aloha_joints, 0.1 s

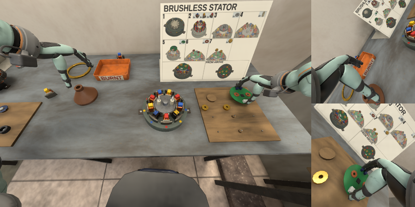R joints 78 105 -66 127 87 -59 67, 500 -334 888, -1 0 -100, 100 7 -1, 72, tips 13 -2 105, 20 83 105, 6 83 105. L joints 55 68 4 129 127 -134 89, 463 266 1004, 0 0 -100, -97 26 0, 81, tips 13 10 103, 18 -89 104, 3 -90 105. Torso joints 138. Base. Head 3 41. Camera 215 4 1230, 54 4 -84, 6 -100 -2
[0.962, 1.189, 0.078, 2.255, 2.209, -2.339, 1.545, 1.00, 0.013, 0.010, 0.103, 0.018, -0.089, 0.104, 0.003, -0.090, 0.105, 1.361, 1.833, -1.145, 2.219, 1.519, -1.023, 1.166, 0.89, 0.013, -0.002, 0.105, 0.020, 0.083, 0.105, 0.006, 0.083, 0.105, 0.138, 0.000, 0.000, 0.000, 0.059, 0.721]

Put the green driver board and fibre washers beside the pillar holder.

[0.962, 1.189, 0.077, 2.255, 2.209, -2.339, 1.546, 1.00, 0.013, 0.010, 0.103, 0.018, -0.089, 0.104, 0.003, -0.090, 0.105, 1.334, 1.830, -1.157, 2.210, 1.477, -0.988, 1.162, 0.71, 0.014, 0.013, 0.106, 0.019, 0.076, 0.107, 0.006, 0.076, 0.106, 0.138, 0.000, 0.000, 0.000, 0.059, 0.722]
